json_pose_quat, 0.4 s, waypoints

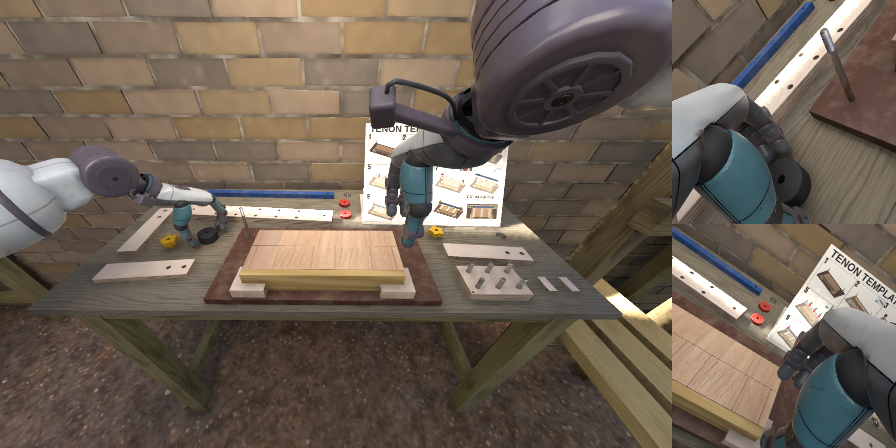R 572 -48 210, 0 1 -100, 99 15 1, 58, tips 22 19 153, 30 97 154, 5 97 154. L 694 447 27, 0 0 -100, -94 35 0, 66, tips 22 -15 153, 30 -101 155, 6 -102 154. Camera 264 14 424, 79 12 -60, 15 -99 0
{"right": {"position": [0.572, -0.048, 0.210], "rotation": [0.002, -0.652, -0.758, -0.006], "gripper": 0.058, "thumb": [0.022, 0.019, 0.153], "index": [0.030, 0.097, 0.154], "middle": [0.005, 0.097, 0.154]}, "left": {"position": [0.694, 0.447, 0.027], "rotation": [0.001, 0.569, -0.822, -0.001], "gripper": 0.066, "thumb": [0.022, -0.015, 0.153], "index": [0.030, -0.101, 0.155], "middle": [0.006, -0.102, 0.154]}}

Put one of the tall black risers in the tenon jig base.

{"right": {"position": [0.572, -0.053, 0.212], "rotation": [0.001, -0.653, -0.758, -0.004], "gripper": 0.059, "thumb": [0.022, 0.018, 0.153], "middle": [0.005, 0.098, 0.154]}, "left": {"position": [0.694, 0.447, 0.023], "rotation": [-0.001, 0.575, -0.818, -0.001], "gripper": 0.065, "thumb": [0.022, -0.016, 0.153], "index": [0.030, -0.099, 0.155]}}
